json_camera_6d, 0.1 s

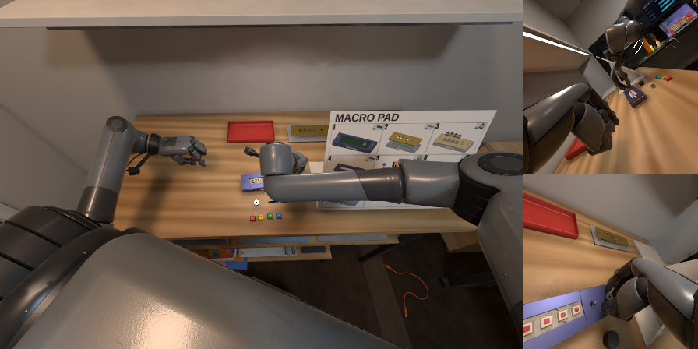R 86 -1 669, 0 56 83, 64 -63 43, 18, tips 17 30 124, 25 64 125, 6 64 124, -13 40 67. L -195 -40 666, 53 42 74, -84 37 39, 0, tips 23 -44 81, 23 -47 124, 6 -44 75, -13 -41 67. Head 22 56. Camera 596, 0 -56 -83
{"right": {"position": [0.086, -0.001, 0.669], "rotation": [-0.765, -0.536, 0.357, 0.644, -0.632, 0.430], "gripper": 0.018, "thumb": [0.017, 0.030, 0.124], "index": [0.025, 0.064, 0.125], "middle": [0.006, 0.064, 0.124], "ring": [-0.013, 0.040, 0.067]}, "left": {"position": [-0.195, -0.040, 0.666], "rotation": [0.112, 0.824, -0.555, -0.843, 0.375, 0.386], "gripper": 0.000, "thumb": [0.023, -0.044, 0.081], "index": [0.023, -0.047, 0.124], "middle": [0.006, -0.044, 0.075], "ring": [-0.013, -0.041, 0.067]}, "head": [0.382, 0.978]}

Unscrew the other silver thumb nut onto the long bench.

{"right": {"position": [0.085, -0.001, 0.670], "rotation": [-0.593, -0.666, 0.452, 0.805, -0.494, 0.329], "gripper": 0.018, "thumb": [0.017, 0.029, 0.124], "index": [0.025, 0.064, 0.125], "middle": [0.006, 0.064, 0.124], "ring": [-0.013, 0.040, 0.067]}, "left": {"position": [-0.195, -0.040, 0.667], "rotation": [0.112, 0.824, -0.555, -0.843, 0.375, 0.386], "gripper": 0.000, "thumb": [0.023, -0.044, 0.081], "index": [0.024, -0.046, 0.123], "middle": [0.006, -0.044, 0.075], "ring": [-0.013, -0.041, 0.067]}, "head": [0.382, 0.978]}
